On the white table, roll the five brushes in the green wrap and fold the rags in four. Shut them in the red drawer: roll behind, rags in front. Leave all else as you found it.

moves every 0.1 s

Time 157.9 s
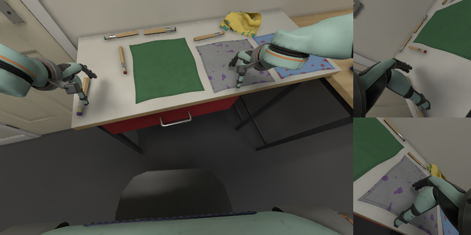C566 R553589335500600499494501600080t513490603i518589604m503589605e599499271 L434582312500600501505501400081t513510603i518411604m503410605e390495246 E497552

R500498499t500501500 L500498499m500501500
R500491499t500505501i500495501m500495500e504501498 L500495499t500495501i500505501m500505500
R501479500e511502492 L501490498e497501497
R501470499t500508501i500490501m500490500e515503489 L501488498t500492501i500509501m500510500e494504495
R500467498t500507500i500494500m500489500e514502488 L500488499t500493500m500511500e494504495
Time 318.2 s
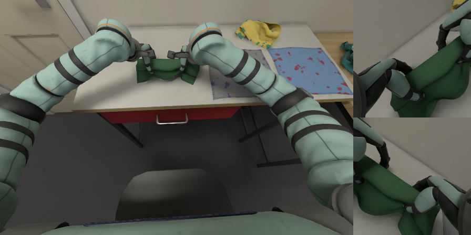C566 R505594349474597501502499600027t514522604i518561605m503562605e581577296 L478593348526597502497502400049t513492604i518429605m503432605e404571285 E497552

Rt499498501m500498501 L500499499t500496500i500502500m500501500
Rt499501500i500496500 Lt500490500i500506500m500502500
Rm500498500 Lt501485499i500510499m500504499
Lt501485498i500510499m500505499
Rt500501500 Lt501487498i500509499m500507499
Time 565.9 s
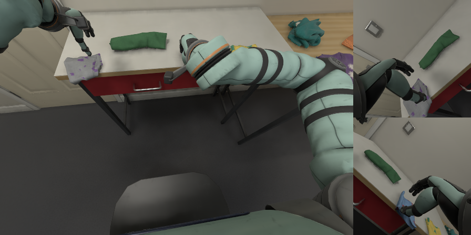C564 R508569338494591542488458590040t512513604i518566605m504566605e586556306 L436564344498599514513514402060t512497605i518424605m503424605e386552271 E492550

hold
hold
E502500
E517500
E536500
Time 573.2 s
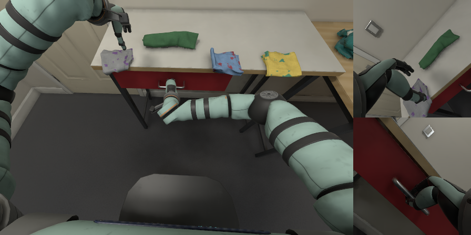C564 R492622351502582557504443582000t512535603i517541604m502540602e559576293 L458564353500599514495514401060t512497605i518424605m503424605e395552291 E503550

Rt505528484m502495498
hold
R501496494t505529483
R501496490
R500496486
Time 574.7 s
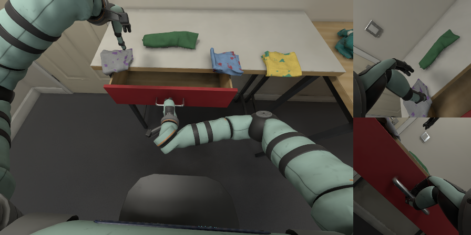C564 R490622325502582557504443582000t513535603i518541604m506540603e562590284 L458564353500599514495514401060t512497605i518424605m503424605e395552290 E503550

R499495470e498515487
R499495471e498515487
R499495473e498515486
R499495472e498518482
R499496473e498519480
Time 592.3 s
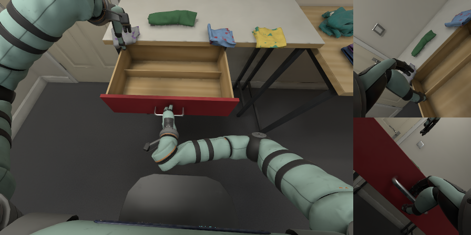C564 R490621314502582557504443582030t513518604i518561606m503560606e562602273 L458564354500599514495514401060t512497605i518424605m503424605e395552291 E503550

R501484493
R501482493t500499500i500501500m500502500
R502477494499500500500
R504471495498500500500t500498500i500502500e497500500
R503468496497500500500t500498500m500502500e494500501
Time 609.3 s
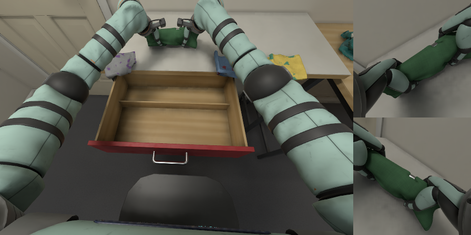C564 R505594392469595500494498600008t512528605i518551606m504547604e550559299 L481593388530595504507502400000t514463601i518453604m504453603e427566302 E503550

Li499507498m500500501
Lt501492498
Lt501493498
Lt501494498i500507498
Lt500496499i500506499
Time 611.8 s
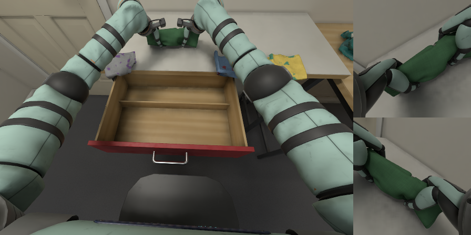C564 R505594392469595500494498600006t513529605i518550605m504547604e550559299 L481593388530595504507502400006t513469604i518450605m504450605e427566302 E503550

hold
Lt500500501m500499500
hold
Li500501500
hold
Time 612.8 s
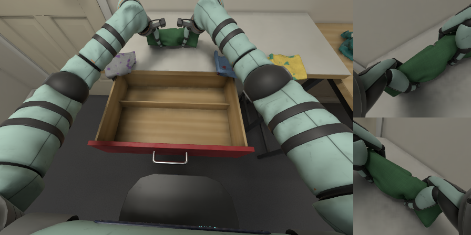C564 R505594392469595500494498600006t513529605i518550605m504547604e550559299 L481593388530595504507502400007t513469604i518451605m504450605e427566302 E503550

hold
hold
hold
hold
hold
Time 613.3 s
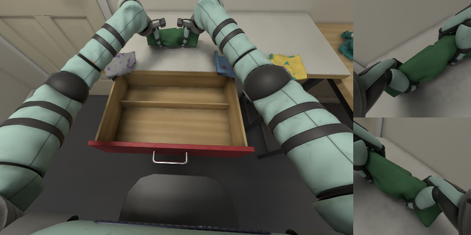C564 R505594392469595500494498600006t513529605i518550605m504547604e550559299 L481593388530595504507502400007t513470604i518450606m504450605e427566302 E503550

hold
hold
hold
hold
hold
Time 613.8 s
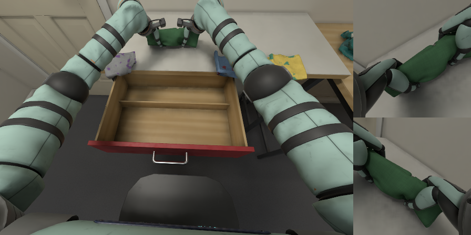C564 R505594392469595500494498600006t513529605i518550605m504547604e550559299 L481593388530595504507502400007t513470604i518451606m504450605e427566302 E503550

hold
hold
hold
hold
hold
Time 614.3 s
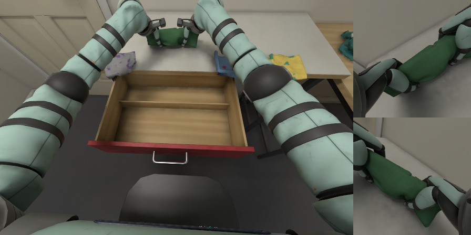C564 R505594392469595500494498600006t513529605i518550605m504547604e550559299 L481593388530595504507502400007t513470604i518451606m504450605e427566302 E503550

hold
hold
hold
hold
hold
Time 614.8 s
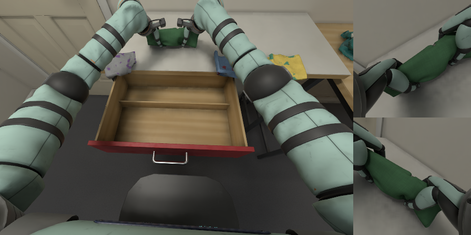C564 R505594392469595500494498600006t513529605i518550605m504547604e550559299 L481593388530595504507502400007t513470604i518451606m504450605e427566302 E503550

hold
hold
Rt500500499i500501500m500503501 Lt500501500i500499500m500499500
Rt500497500i500503500m500506501 Lt500504500i500497500m500497500
Rt500495500i500504500m500507501 Lt500506500i500496499m500496500
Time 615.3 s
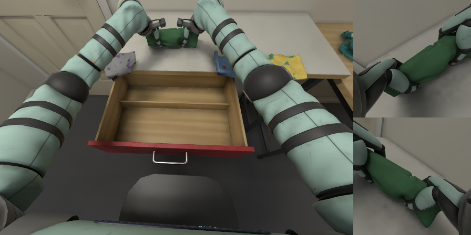C564 R505594392469595500494498600009t513528605i518552605m504549604e550559299 L481593388530595504507502400011t513472604i518449606m504448605e427566302 E503550

Rt500495500i500504500m500507501 Li500496499
Rt500496500m499507502 Li500497500
Rm499506502
Rm499506502
R501498497t500501500 L500497499
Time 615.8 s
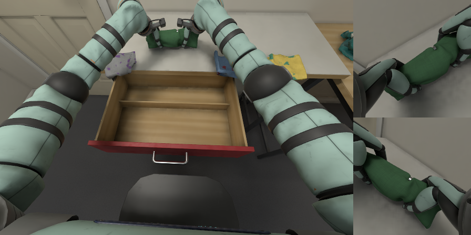C564 R505594392469595500494498600018t512523605i518555606m503554605e551559299 L481593388530595504507502400018t513476604i518445605m504446605e427566302 E503550

R501495497i500499500m500506502 L500494498
R501492497501500500500 L499492497501500500500i500501500
R501490496502500500500m500501501 L499489496502500500500
R501489495502500500500m500497500 L500487495502500500500
R501485493503501500500m500496499 L501485494503501500500
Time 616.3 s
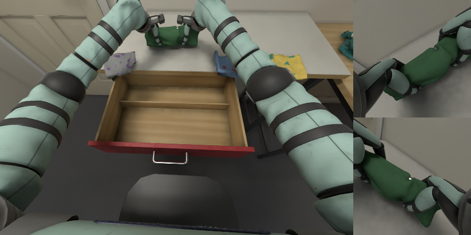C564 R505590391469595502494496600019t512524605i518554606m503557606e553560299 L480589387530595506507505400018t513476604i518445605m504446605e426565301 E503550

R502482492504502501500 L502482494504502501500
R502481491504502501500i499499499 L502481494504502500500
R502480491504502500500t501501499 L503481494504503500500
R501481491505502500500 L503481494505503500500
R502482491504502500500 L502483495504502500500
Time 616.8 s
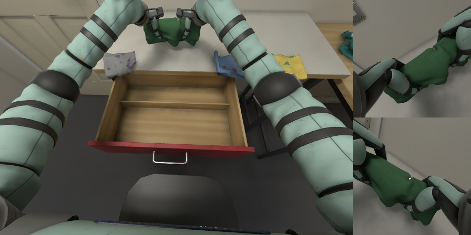C564 R506581387469594512499487599017t513525604i517554605m503555605e559564298 L481579385530594513502513401018t513476604i518445605m504446605e422564301 E503550

R502489494502501500500 L501490496502501500500
Ri500501501
Rt500502500i501500500m500498499 L501498499
Rt500506499i500497499m500497499
R500498498t500509498i500494498m500496499
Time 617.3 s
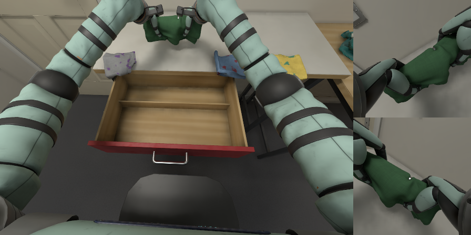C564 R507579387469594513499486599013t513527604i517553604m503553605e560564298 L482578385530594514502514401018t513476604i518445605m504446605e422563301 E503550

Rt500507498i500496499
R500497497t500503499 L500498498i500501499
R500497497t501500500i500500501 L500498498
R500497498t500498501m500501501 Lt500499501
Rt500498501i500501500 Li500501500
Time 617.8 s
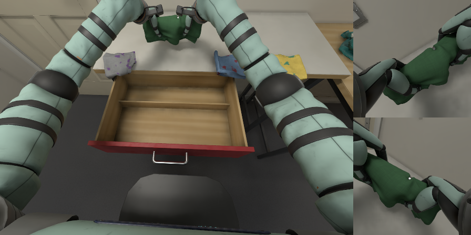C564 R506579387469594513499486599010t513529603i517552605m503551605e560564298 L482578384530594514502514401018t513476605i518446605m504446605e422563301 E503550

hold
Rt500499501
Lt500499499
Ri500500501 Li500501500
Lt500499499
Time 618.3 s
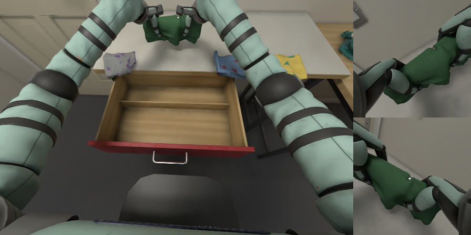C564 R506579387469594513499486599013t512526605i518553605m503552605e560564298 L482578385530594514502514401017t513476605i518446605m504446605e422563301 E503550

Rm500499500
Ri500498500
R500498497e502497501 L500498497
R500498488m500499500 L501498489
R501498478501501501500 L502498480501501500500i500500501
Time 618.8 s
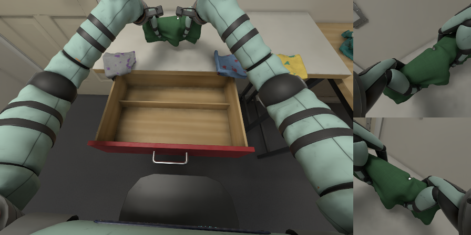C564 R506578383469594513499486599013t512526605i518553606m503550605e562565297 L482578381530594514502514401017t513475604i518446605m504446605e421564300 E503550

R501499474 L501497476
R501499474500501500500t500502500 L499497475500501500500
R500499474500502500500 L499498475500502500500e486503493
R500500474 L499499475i500501499
R501500474500501500500i500498500m500499500 L500499474500501500500
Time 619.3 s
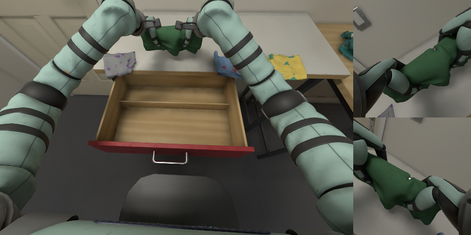C564 R506579370469594516502484599013t512526605i518553606m503550605e569574294 L482578369531594515499516401018t513476604i518446606m504446605e413567297 E503550

R503499474 L501500474500501500500
R503500473500501500500 L502501473500501500500
R501503471t500503499 L502503472500501500500
R500503470 L501504471500501500500
R500503470500501499500i500498499 L500503472500501500500
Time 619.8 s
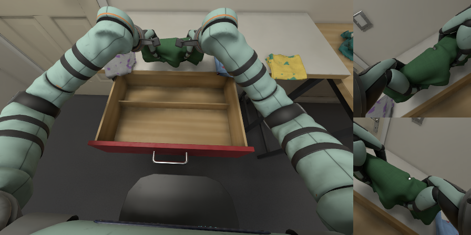C564 R507581355469594517504483599011t512527605i518552606m503549605e573581289 L482580354531594516498517402018t513476604i518445605m504446605e406571292 E503550

R499504470501501499500 L500503472500502500500
R498506470 L500504472
R498511474 L500509476500501501500
R499516479 L501515481
R499519483 L501518483500500500500
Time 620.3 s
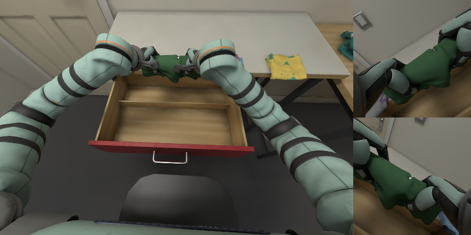C564 R506588342470594518504482598010t512527604i518552605m503549605e575589283 L482586342531594516496518402018t513476604i518446605m504446605e402575288 E503550

R500518485 L500519484
R500511490 L500512489
hold
hold
Li499501499
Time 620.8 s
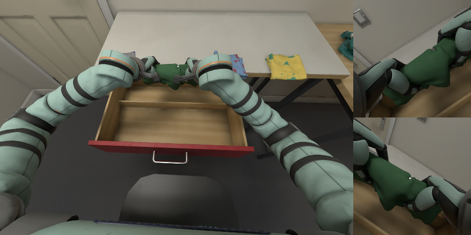C564 R506592339470594518504483598010t512527604i518552605m503549605e576593280 L482591338531594516496518402018t513476604i518446605m504446605e400579284 E503550

hold
hold
Li500501500
R501498500 Lt500500501
L500499500
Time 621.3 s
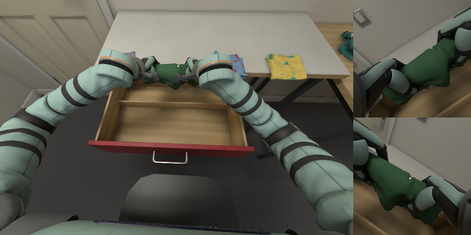C564 R506592339470594518504483598010t512527604i518552605m503549605e576593280 L482591338531594516496518402018t513476605i517446605m504446605e400579284 E503550

Li501501500
Lt500499499
hold
hold
hold
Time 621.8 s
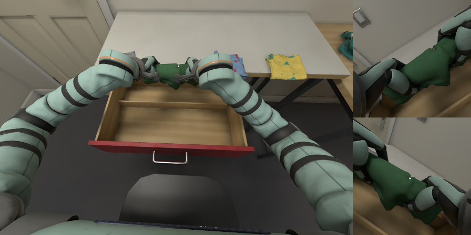C564 R506592339470594518504483598010t512527604i518552605m503549605e576593280 L482591338531594516496518402017t513476604i518446605m504446605e400579284 E503550

Li500500501
hold
Re511488507
Re524470516
R500498499e528457519
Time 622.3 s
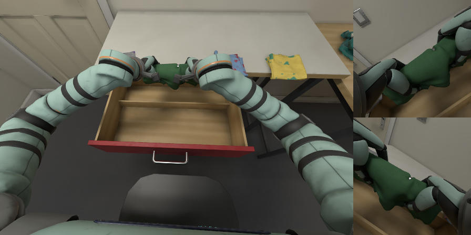C564 R506592339470594518504482598010t512527604i518552605m503549605e581587283 L482591338531594516496518402018t513476604i518445606m504446605e400579284 E503550

Re525452519 Li500501499
Re521450517
Re515449515
Re510449512
R501498498e505464507
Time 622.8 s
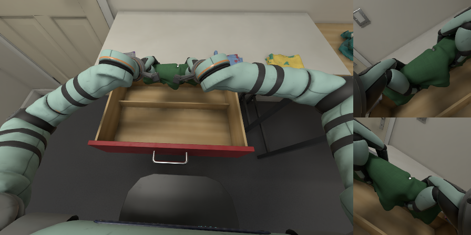C564 R506592339470594518504482598010t512527604i518552605m503549605e591560292 L482591338531594516496518402018t512476604i518446605m504446605e400579284 E503550

Re502485503 Lt501499500
hold
Li499500500
hold
R500498499
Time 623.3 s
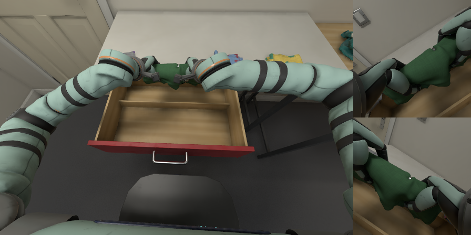C564 R506592339470594518504483598010t512527604i518552605m503549605e592556292 L482591338531594516496518402017t513476604i517446605m504446605e400579284 E503550

hold
hold
Lt500500501e497491503
L501498499e490474507
Le487462510
Li501501500e489459510
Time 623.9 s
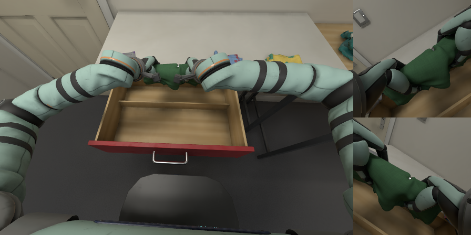C564 R506592339470594518504483598010t512527604i518552605m503549605e592556292 L482591338531594516496518402018t513476605i517446605m504446605e397570287 E503550

Le492459509
Lt500499499e495460508
Le498473505
hold
hold
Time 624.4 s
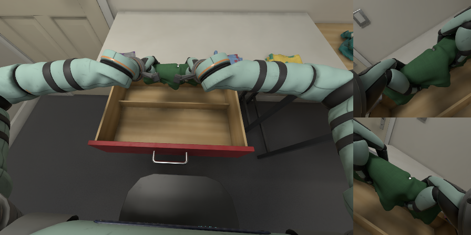C564 R506592339470594518504483598010t512527604i518552605m503549605e591556292 L482591338531594516496518402018t513476605i518446605m504446605e394554290 E503550

hold
hold
Lt499499499
hold
hold
Li500500499
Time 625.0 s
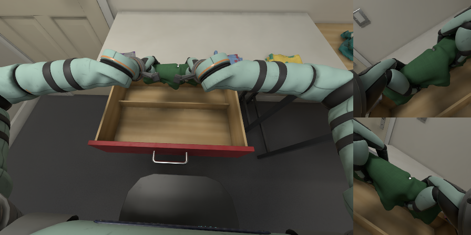C564 R506592339470594518504483598010t512527604i518552605m503549605e592556292 L482591338531594516496518402017t512475604i518446605m504446605e394554290 E503550

hold
Lt500500501
Lt501498500i499502500
Lt501493498i499505499m500502499
Lt502488497i499508498m500504499
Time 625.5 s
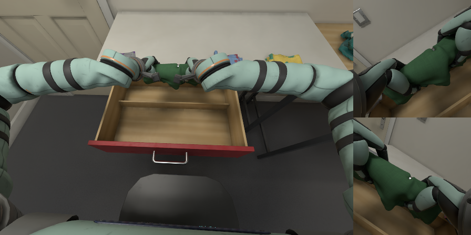C564 R506592339470594518504483598010t512527604i518552605m503549605e592556292 L482591338531594516496518402014t513473603i517447605m504447604e394554290 E503550

Lt501491497m500503499
Lt501494499i500505499
Lt500499500i500502500
Lt500502501i501500501m500500501
hold
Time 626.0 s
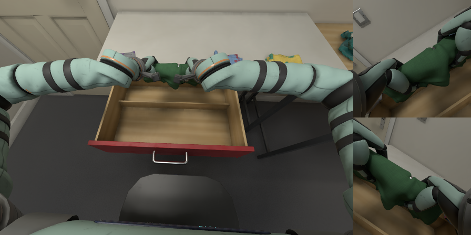C564 R506592339470594518504483598010t512527604i518552605m503549605e592556292 L482591338531594516496518402008t513470603i518450605m504449604e394554290 E503550

Lt500502501
hold
Lt499501501
hold
hold
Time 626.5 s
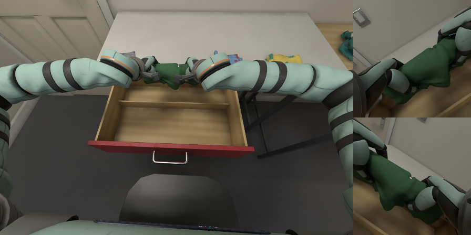C564 R506592339470594518504483598010t512527604i518552605m503549605e592556292 L482591338531594516496518402011t513473604i518450605m504449605e394554290 E503550

hold
hold
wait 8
Lt501500500
hold
R501505500 L500505499
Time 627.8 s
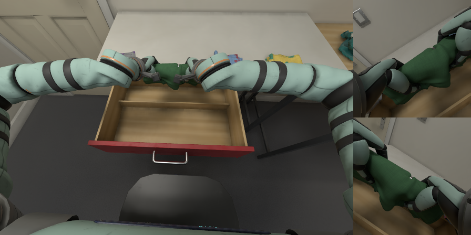C564 R506592339470594518504483598010t512527604i518552605m503549605e592556292 L482591338531594516496518402012t513473605i518450605m504449605e394554290 E503550

R501514500 L499514500
R501518500 L499519500
R500519501 L500521500
R500519500 L500520500
R500519499 L500519499
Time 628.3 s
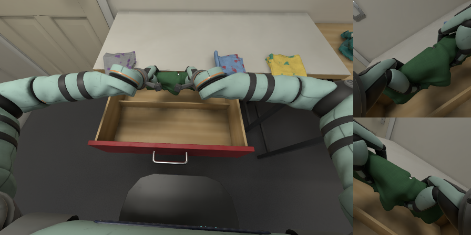C564 R506603340470594517504483598010t512527604i518552605m503549605e591563291 L482602339531594515496517402012t513474605i518450605m504449605e394560288 E503550

R501519499 L500520499e502511498
R502520500 L500520501e503510499
R501517502 L500517503
R501514505e497506499 L499513505
R501512507e497503500 L498511507
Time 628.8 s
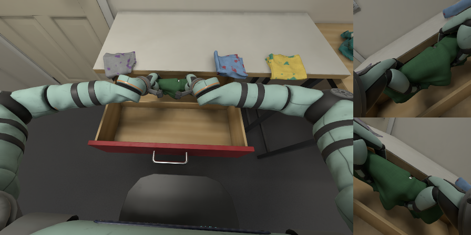C564 R507614342470594517504483598010t512527604i518552605m503549605e590568289 L481613341531594516496518402012t514474605i518450605m504449605e395566287 E503550

R501511507e496504500 L499511507
R500510507e496505500 L500511506
R500511506e496506500 L501511506
R501508504e497504500 L501507503
L500502501
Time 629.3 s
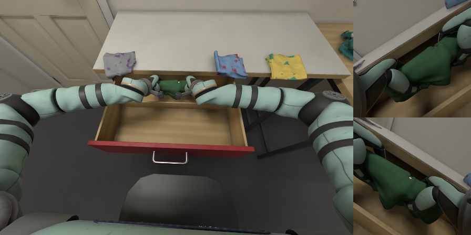C564 R507620345470594517504483598010t512527604i518552605m503549605e589571289 L481618344531594516496518402012t514474605i518450605m504449605e397569287 E503550

hold
hold
hold
hold
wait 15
R500503503 L501503502
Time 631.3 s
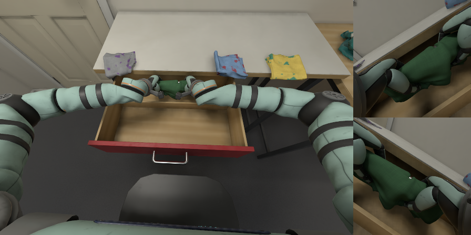C564 R507619346470594518504483598010t512527604i518552605m503549605e589571289 L481619345531594516496518402012t514474605i518450605m504449605e397569287 E503550

R501509507 L501509506
R501511509 L500511509
R501510508 L500510508
R501508502499500500500 L501508502499500500500
R500506496498500501500 L501507497497500500500
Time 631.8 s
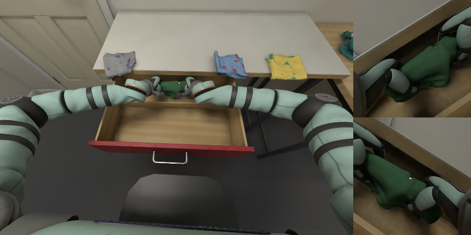C564 R507626349470594517504484599010t512527604i518552605m503549605e587573289 L482625348531594515496517401012t514474605i518450605m504449605e400572288 E503550

R500506494497500501500 L500506495497500500500
R500506494496500500500 L501505495497500500500
R500505495496500500500 L501504495496500501500
R500504494495500500500 L500503495495500501500
R500504494494500500500 L500503495494500500500
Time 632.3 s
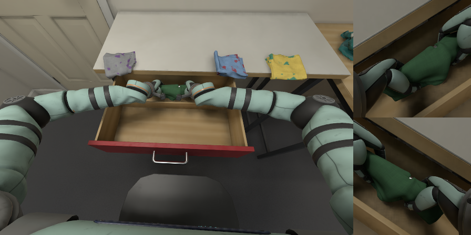C564 R507630346469595510504491600010t512527604i518552605m503549605e586574289 L482628346531595508496509400012t513474605i518450605m504449605e400572288 E503550

R499503495495500500500 L500504495495500500500
R499501497497500500500 L500502496497500500500
R500499498
hold
hold
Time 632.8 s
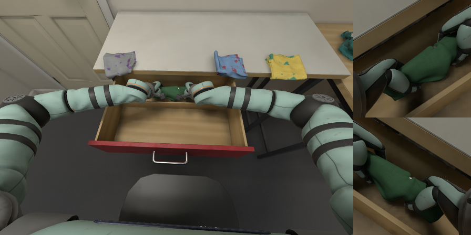C564 R507631345469595505504496600010t512528604i518551605m503549605e586573289 L482630344531595503496504400012t513474605i518450605m504449605e401572289 E503550

hold
hold
hold
hold
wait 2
Rt501501500 Lt499500499i500499500
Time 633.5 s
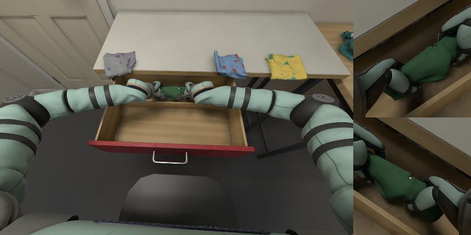C564 R507631345469595505504496600010t512528604i518551605m503549605e586573289 L482630344531595503496504400012t513473605i518450605m504449605e401572289 E503550

Rt501498500i500502500m500503500 Lt499502500i500497501m500498501
Rt501495500i500505500m500507500 Lt499504500i500494500m500495500
Rt500494500i500506500m500508500 Lt500505500i500494500m500494500
Rt500495500i500505500 Lt500504500
hold
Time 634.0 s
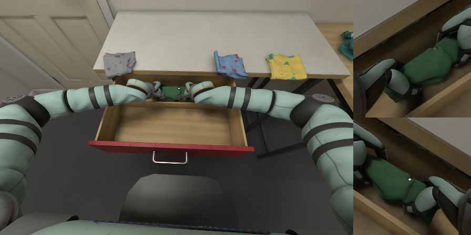C564 R507631345469595505504496600023t513522604i518558605m503557605e586573289 L482630344531595503496504400023t513478604i518443605m504443605e401572289 E503550

Rt500499500
Ri500499500
Rt500497500i500502500m500503500 Lt500503500i500497500m500497500
hold
hold
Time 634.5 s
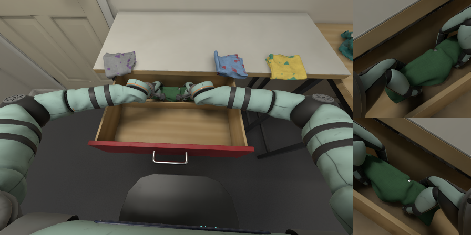C564 R507631345469595505504496600028t512519604i518560605m503560605e586573289 L482630344531595503496504400028t512481604i518440605m504440605e401572289 E503550

hold
Rt500496500i500504500m500504500 Lt500504500i500496500m500496500
hold
hold
Ri500501500
